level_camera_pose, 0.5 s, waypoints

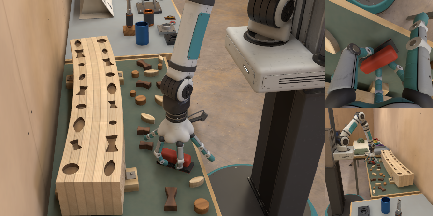R 40 794 913, 0 100 0, -40 0 -92, 51, tips 0 -33 146, 105 -34 136, 20 27 146, -20 27 147, -113 -37 129. Base. Camera 826, 0 56 83, 100 0 0
R510699478500600500460500408051t500500500i500500500m500500500r500500500l500500500 B500500500

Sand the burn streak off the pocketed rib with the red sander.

R510696478500600500460500408051i508497493r499500500l501500501
